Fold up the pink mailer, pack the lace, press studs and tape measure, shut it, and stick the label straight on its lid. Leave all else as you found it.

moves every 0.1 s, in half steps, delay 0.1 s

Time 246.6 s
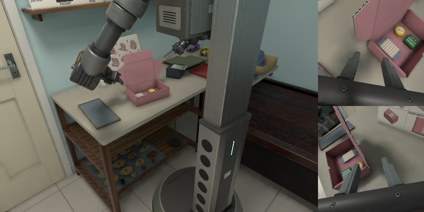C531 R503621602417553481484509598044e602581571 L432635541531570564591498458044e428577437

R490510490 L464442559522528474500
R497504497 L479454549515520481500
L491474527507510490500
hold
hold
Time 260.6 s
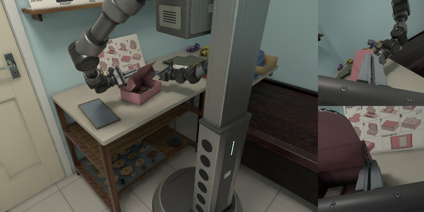C531 R483638583417510555556499583002e591595535 L462616538588484545543565437004e420568461

R545506476497526497500
R543506475496526496500
R540508472496526496500
R539506471497526497500
R537506469497526497500
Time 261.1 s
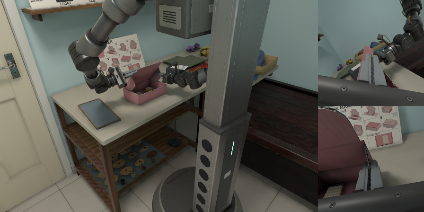C531 R493639576433512573573500568002e593597520 L462616537588484544544564437002e420568461

R532506469496522496500
R526506472496520496500
R519506480497514497500
R514506485496510499500
R508506491
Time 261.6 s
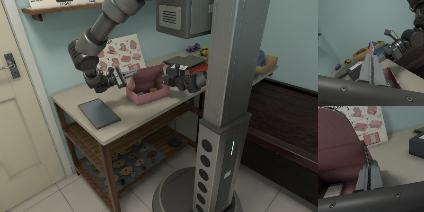C531 R499639570446513583584499555002e589596506 L462617537589485543542564435002e420567461

hold
R503504497499500499500
hold
L497500506501494501514
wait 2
L499500504499496501500
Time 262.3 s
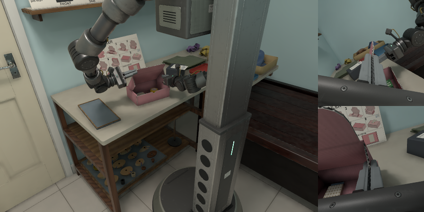C531 R500639569447514584585499553002e589596505 L462617537589485544542564436010e420567461

hold
L500498500
hold
L501500501501502501500
L502502504501504501505
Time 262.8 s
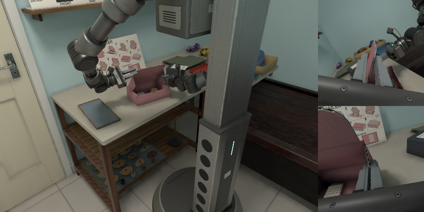C531 R500639569447514584585499553002e589596504 L462617538589486544542564436016e419567461

L503502506500504503500
L503504506500504503497
L503502503500504503500
hold
hold
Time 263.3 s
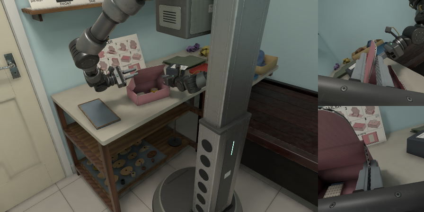C531 R500639569447514584585499553002e589596504 L462617539590488542539565435018e420566464

L501500501500500500490
hold
L500500500500500500494
hold
hold
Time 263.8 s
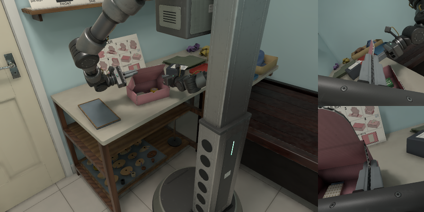C531 R500639569448514584585499553002e589596504 L463617538590488541539565434002e419566464

hold
R500500500500500500500 L499498501
hold
hold
hold
R500500500500500500500 L500496500
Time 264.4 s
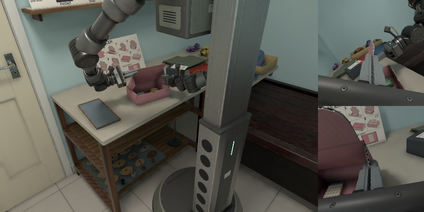C531 R500639569448515584585499553002e589596504 L463617538591489541538565434002e419566464

hold
hold
hold
R500500500500500500518
hold
hold
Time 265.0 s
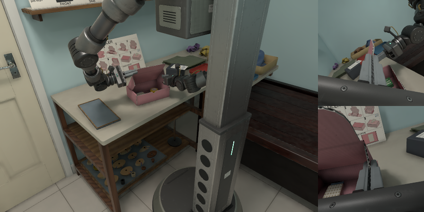C531 R500639569448515584585499553013e589596504 L462617539590488541539565435002e419566464

R500500500
hold
hold
R503498494
R517494470500498500500
R535492448497498500503
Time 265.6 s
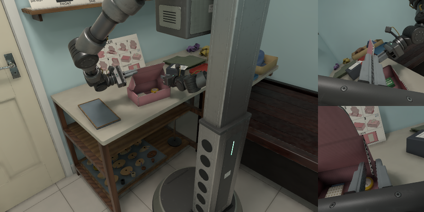C531 R501639568448515584585499553020e589596504 L462617538590488542539565435002e419566464

R549494448489496500500
R551494466476492499495
R547498503460488498500
R535500533449484496486
R509498555443480496500
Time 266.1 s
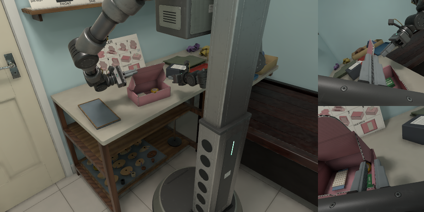C531 R513638562442537572580513558008e612593504 L463617538590488542539565435002e419566464

R482494563442480498500e542496625
R471492563445482497500
R469490562447482495491
R462492555449482496500e494472670
R453498550449484496500e469460682
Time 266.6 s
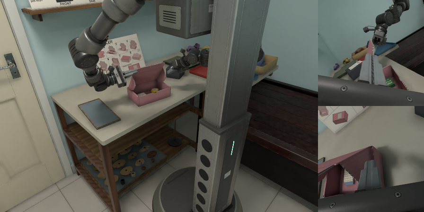C531 R506635577434566536571540558000e618590540 L463617538590488542539565435002e419566464

R442506539445482495500e434458666
R427512528442482495500e396466628
R417514515439480495500
R412512505438480493500
R428510492453484492500
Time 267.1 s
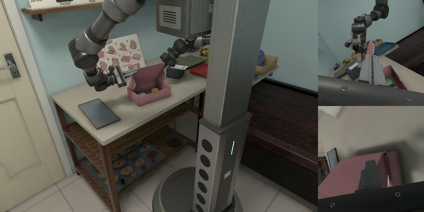C531 R490638584434575495566561545000e599583567 L463617539590488542539565435002e419566464

R450512475478492488500
R474514470498498487500
R488506483
hold
hold
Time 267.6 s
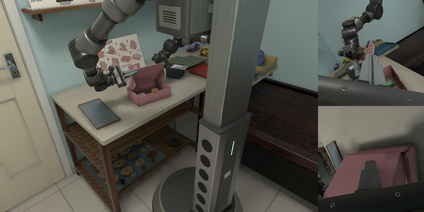C531 R481641580441578482569561540000e580580572 L463617538590488542539565435002e419566464

R500500500
R501500499500498500500 L501500501506500503500
R506502497497494500500 L503502497519500509500
R508504497497494500500 L507508493537500521500
R507504496 L510516490558500535500
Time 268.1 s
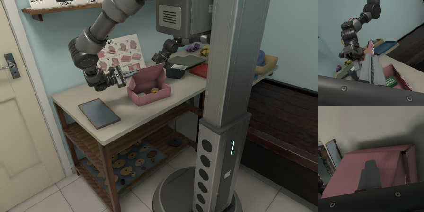C531 R481641579441578479568561541000e580579573 L463617538591489541535572441002e419566464

R505504494 L511528486578500546500
R504504493 L511538483589500554500
R504506493501500501500 L508544486597500558500
R505506491 L504546490597500558500
R505506491503502500500 L504546493591498555500
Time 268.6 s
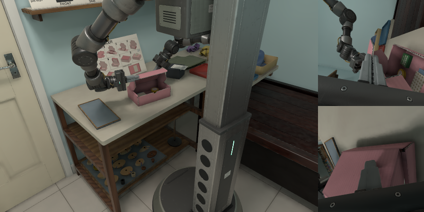C531 R483642578441578480567562541000e582580572 L465627534593504536489598518002e420565467

R505506491503504500500 L504544496582498550500
R505506491504502498500 L501542496571498545500
R504506493506502497500 L501540496559498536500
R504506493506502497500 L500530497540500524500
L500514500517500511500
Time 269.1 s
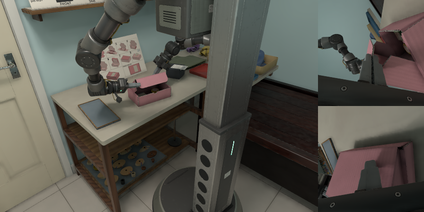C531 R484644576442580484569559542000e584582570 L466637533590514541460565565002e423568468

L499504501506498503500
R500500500500500500500
L501500501
hold
R503502497503502497500 L500506500510500504500
R508506494507506496500 L500520500527504515500
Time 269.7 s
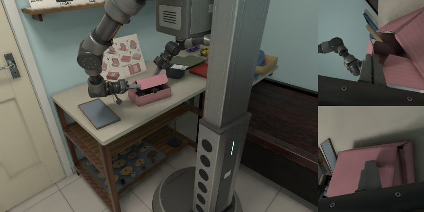C531 R484644576442580485569558543000e584582569 L466638533590514542459561568002e424569468

R511508491507506496500 L500530500537504521500
R508508491505504494500 L501530501536500520500
R505508491505504494500 L501526501529498516500
R501508493505502494500 L500522500520498511500
R500506494504500496500 L501518499513498507500
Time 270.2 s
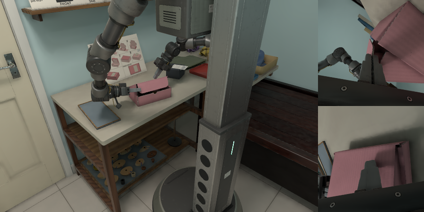C531 R486645574445583493574552543000e586584567 L466644533589516543454534582002e433576469

R501506496503500497500 L504516498507498504500
R501506496503502497500 L506514497501498501500
R501506496503502497500 L506512497496498499500
R500504497503500497500 L504508498494498497500
hold
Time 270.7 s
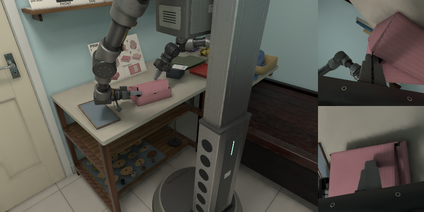C531 R486647574448585497576548544000e586584566 L467648531588516544453530583002e438579468

L501504501
hold
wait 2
R499504499
L501502501500498500515
L501502501500498500509
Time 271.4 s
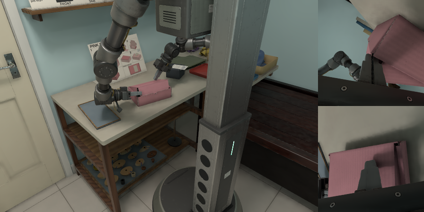C531 R486647574448586497576547544000e585584566 L467649531588516544453530583002e438580468

R499504499
hold
L499500501
L496500499
L490498496
L480498489
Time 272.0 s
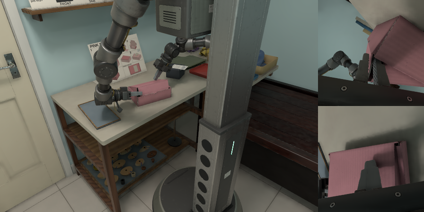C531 R486647574448586497576547544000e585584566 L467649531588516545452530582011e438580468

R500504500 L471496484
L460492479
L457490476
L468494484
hold
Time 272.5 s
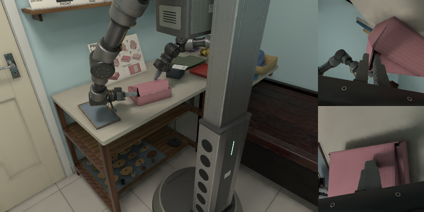C531 R486647573448586497576547544000e585584566 L458647527588517545452530582011e435579465

hold
hold
R503506497501506499500
R505506491506510497500
R507512490508508494500
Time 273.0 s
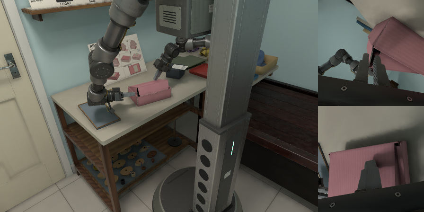C531 R486647573448586498577547543000e586585565 L457647526588516545452530582011e434579465

R505516491508506491500
R505522494510504490500
R505524494510502490500
R504520498508502491500
R504518498507502493500
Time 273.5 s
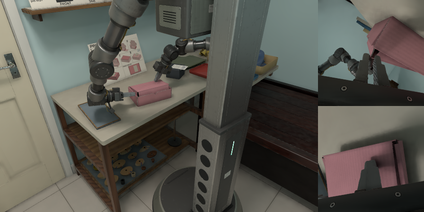C531 R487649572454588508582538543000e586586562 L457647526588516545452530582011e435579465

R503516500507502493500
R503512500505500494500
R501508501503500497500
hold
hold
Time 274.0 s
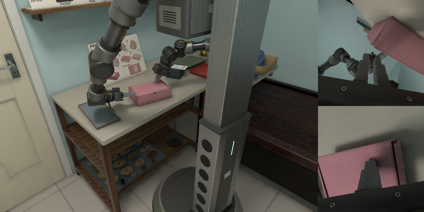C531 R487651571458590514584532544000e584586562 L457647526588516545452530582011e434579465

R513480507504504501500 L493476504496498499489
R527456515509510505514 L487454507490492496500
R543450524515518514509e573488519 L486458512481482491500
R559462525520522519500 L498478517475474485500
R569468529523526522500 L504490523473472482500
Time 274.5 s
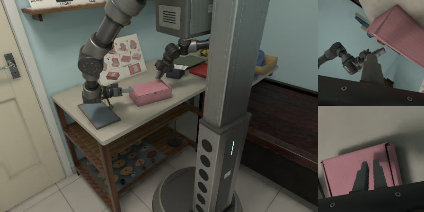C531 R492645574456587522585534540014e592586563 L455641528585517549448537577000e425572462

R572470532523526522505 L504496525471472484500
R570472533522526521500e559490498 L504498525471472484500
R573474536522524521510e560502471 L501498528471472484500
R583484543509516525500 L502498530465468481500
R595496554495506531505 L502498535461462480500e473474488
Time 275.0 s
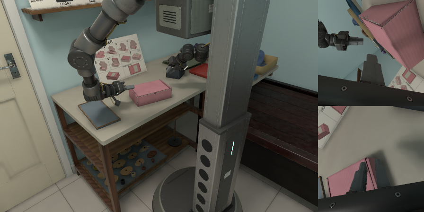C531 R511637582449571548586543528018e612582565 L456639534573520565440563549000e418566461

R599510561484496537500 L507498539458458477500
R597520558479490537504 L507498539458458477500
R590524560474486536500e573422536 L504500537458460477500
R584522563471486536504e549438530 L502502532455460477500
R577520575467494538500e526462519 L502504530454460476500
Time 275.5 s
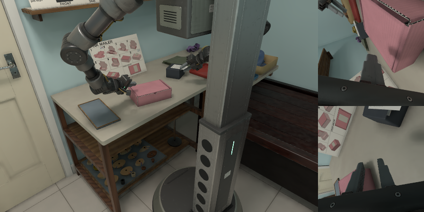C531 R535640596428558537568570522027e638565571 L458639544552534578446584500000e412560459

R568522583462502538503 L502502530455460477500
R562520591460504537500 L505504530455460477500
R555516587463504534500 L507502528455462477500
R545512575470504529500 L505504527454462476500
R531510554478504520500 L505504527454462476500e500478547
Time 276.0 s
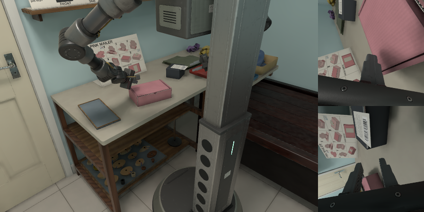C531 R554645620410538520538592493034e635565573 L459640552533559574478581445000e410555464

R516506526488502510500 L504502525454462476500e503476555
R505500510496502504505 L506500525454462476500
L505502524453460477500
L506502520457462479500
R500500500501500499497 L505500513474478487500
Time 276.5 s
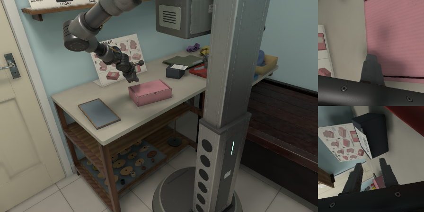C531 R557646625407533519530594484039e632567573 L460641559525578557514555418000e412551476

L502500504489492495500
hold
hold
L500500500
hold
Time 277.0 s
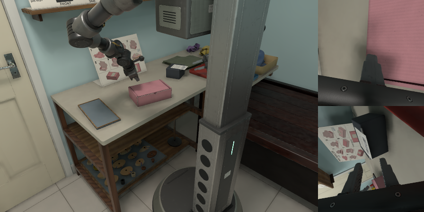C531 R557646625408533519531594485036e632567573 L461641560524583550525544414000e414550481

hold
hold
R482506508
R462510517
R448512523
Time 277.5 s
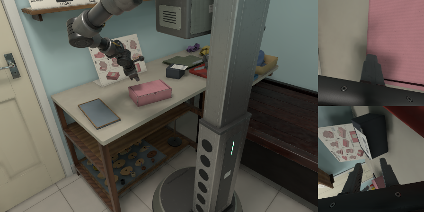C531 R555647626408533519531594485036e628569574 L461641560524583550525544414000e414550481

R448510526
R454508523
R462504520
R472502512
R480500509500500500500
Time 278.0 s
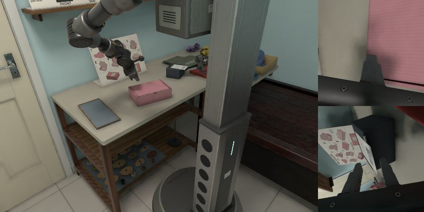C531 R544649631408533519531594485036e618571577 L461641560524583550525544414000e414550481

R489500503
R496500502
hold
R500500500500500500494
hold
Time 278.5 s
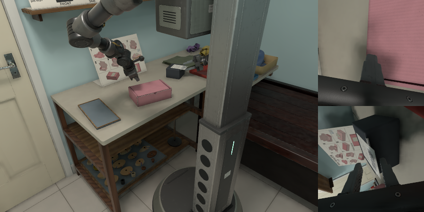C531 R541649633408533519531594485036e615572578 L461641560524583550525544414000e414550481

hold
hold
R501500499500500500470
hold
hold
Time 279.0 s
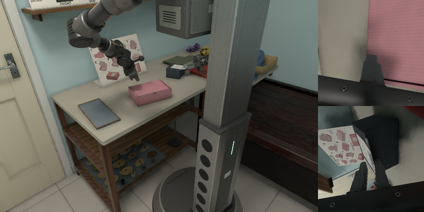C531 R541649632407533519531594485001e615572577 L461641560524583550525544414000e414550481

hold
hold
hold
hold
R499490501
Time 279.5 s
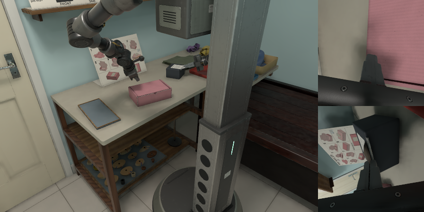C531 R541649632407533519530594485000e616572577 L461641560524583550525544414000e414550481

R501476501
R506462497
R513454493
R517446491e560458510
R521442489
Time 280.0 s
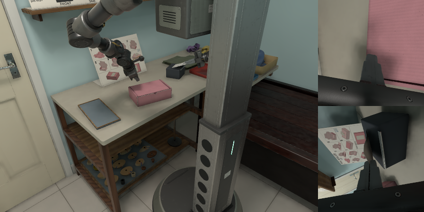C531 R543641632408533519531594485000e624567578 L461641560525583550525544414000e414550481

R521438489
R517442485
R489464462500506500500
R457488438500514500500
R435502417499520501500
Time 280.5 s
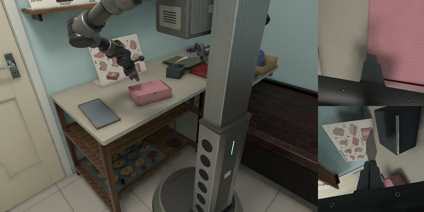C531 R542628623409534523531594483000e639558577 L461641560524583550525544414000e414550481

R427502412501522501500e493542461
R424504409501522501500e482550458
R422504410500522500500
R424504409500524500500
R424502406500524500500
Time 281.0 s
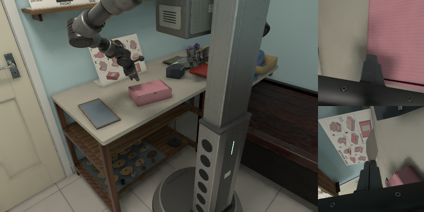C531 R523629600415533541526594478000e634572565 L461641560524583550525544414000e414550481

R423500403500524500500e441576420
R424496409500522500500e429572414
R424498409500522500500e419570402
R424502409500524500500e408566391
R425504410501524501500
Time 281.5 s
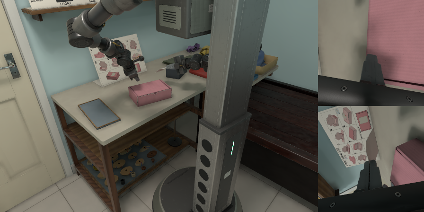C531 R503629576426534558521594473000e615591541 L461641560524583550525544414000e414550481

R422504410501524501500
R425502413500524500500
R432506420500522500500e394510397
R459526442
R484544471500504500500
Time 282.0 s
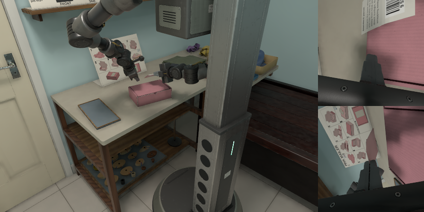C531 R486631556437533570515594470000e592597517 L460641560525583550525544414000e414550481

R500538492
hold
hold
hold
R500512497
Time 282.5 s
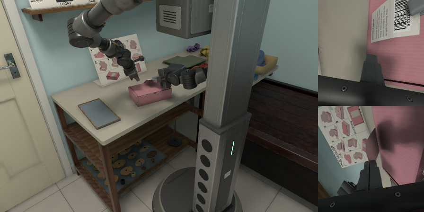C531 R485637554437533571515594470000e587597512 L461641560524583550525544414000e414550481

R504526496
R507532493
R507530490504500501500 L504500501
R505528489 L523502511497502497500
R507526487504500501500 L543506521493504496500
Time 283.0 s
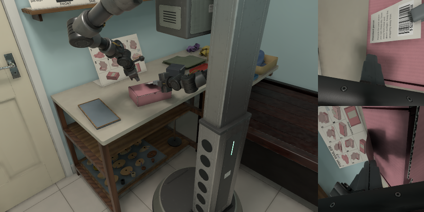C531 R486644552437531571515595472000e585596510 L462641561525583549525543413000e415550482

R507524490503500503500 L557510529490506496500
R507520493503500503500 L563512532490506496500
R504516496504500501500 L565512531489506495500e548504559
R503512497504500501500 L557512527490504496500e548502554
L537522519494502497500
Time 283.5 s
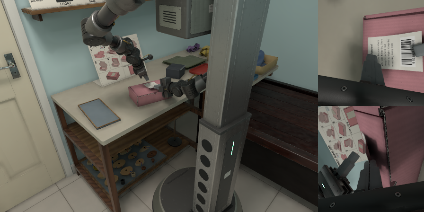C531 R487649550436528572513596475000e583596507 L477644568531586540523535409000e424552493

L517532508
L506530503
L503520500
L500516500
R500500500500500500514 L500516500
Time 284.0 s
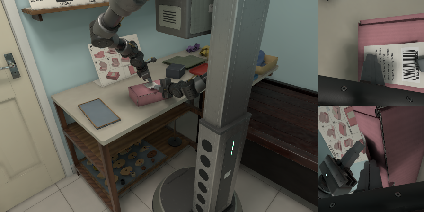C531 R487649550436527572513596475000e582596507 L480650570532586539522533408000e431555498

R500500500500500500507 L500512500
hold
hold
hold
hold
